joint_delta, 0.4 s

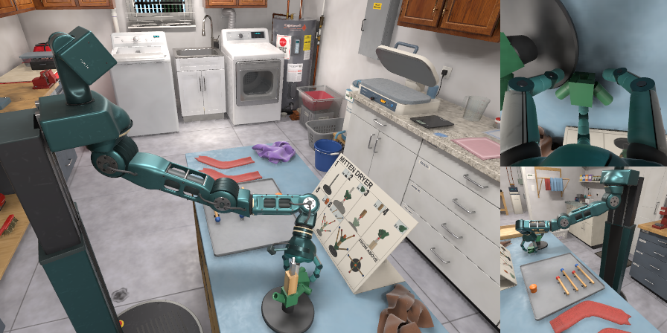R joints 35 62 30 -48 -103 -75, 480 -412 25, -7 -16 -98, 81 56 -15, 69, tips 0 -43 153, 37 21 153, -37 21 153. Torso joints 611. Base. Camera 7 -872 834, 45 73 -52, 85 -52 1

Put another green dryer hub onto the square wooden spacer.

R500499501500500499489t500505500i495497500m505497500 B500500500
